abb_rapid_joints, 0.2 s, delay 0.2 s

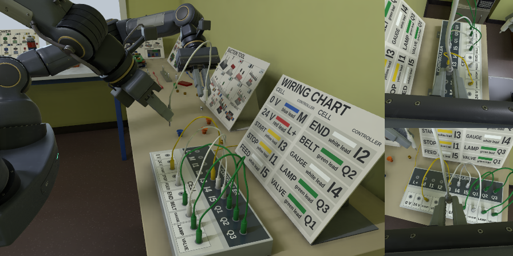R joints -85 22 -88 122 40 22 -53, 467 -169 1046, 61 19 -77, 30 -95 0, 11. L joints 13 67 73 61 -48 73 -47, 595 -37 1042, 2 -64 -76, -100 -4 0, 10. Torso joints 505. Base. Camera 388 -723 1267, 22 88 -42, 97 -25 0
T_ROB_R: MoveAbsJ [-84.9,21.5,-88.3,122.5,40.1,22.1,-52.9], vmax, fine, tool0;
T_ROB_R: g_MoveTo 10.6;
T_ROB_L: MoveAbsJ [13.4,67.0,72.9,61.5,-47.7,72.5,-46.9], vmax, fine, tool0;
T_ROB_L: g_MoveTo 10.2;
Set_torso [504.6];
Set_base [0.0,0.0,0.0];

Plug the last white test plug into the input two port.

T_ROB_R: MoveAbsJ [-62.3,15.2,-64.1,128.4,45.8,9.5,-64.0], vmax, fine, tool0;
T_ROB_R: g_MoveTo 0.0;
T_ROB_L: MoveAbsJ [17.8,69.9,70.5,66.4,-48.9,66.9,-48.7], vmax, fine, tool0;
T_ROB_L: g_MoveTo 0.3;
